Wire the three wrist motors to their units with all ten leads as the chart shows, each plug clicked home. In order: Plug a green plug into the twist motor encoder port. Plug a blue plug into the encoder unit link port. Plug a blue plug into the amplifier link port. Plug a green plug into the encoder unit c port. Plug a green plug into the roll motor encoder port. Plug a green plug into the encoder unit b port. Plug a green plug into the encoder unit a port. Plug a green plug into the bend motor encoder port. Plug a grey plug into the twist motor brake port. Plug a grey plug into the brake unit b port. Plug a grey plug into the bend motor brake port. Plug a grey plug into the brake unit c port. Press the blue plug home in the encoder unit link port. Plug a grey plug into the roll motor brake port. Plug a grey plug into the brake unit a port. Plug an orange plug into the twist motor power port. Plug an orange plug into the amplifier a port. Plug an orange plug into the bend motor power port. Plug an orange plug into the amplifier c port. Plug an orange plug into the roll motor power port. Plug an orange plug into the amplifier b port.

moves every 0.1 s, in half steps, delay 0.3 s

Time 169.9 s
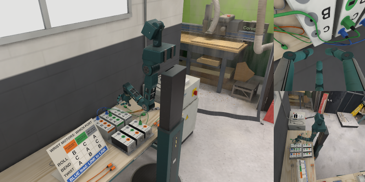C529 R449769682437573528423437490038t500472652i524514652m476514652e516736619

R509518527485526517500
R511520526485524515500
R511520526486524514500
R511518526486524514500
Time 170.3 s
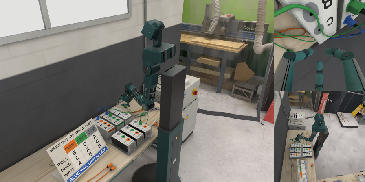C529 R451773688435568533431429510038t500472652i524514652m476514652e515736621

R508518525485524515500
R506518526485524517500
R506518526487524516500
R506518526486524514500
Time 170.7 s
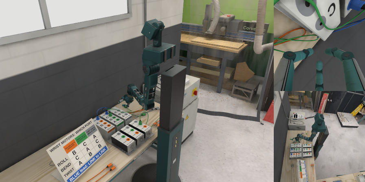C529 R453777694434565537443424530038t500472652i524514652m476514652e515736622

R508520525485524515500
R508522525485524517500
R507522523485524517500
R507520523486526514500
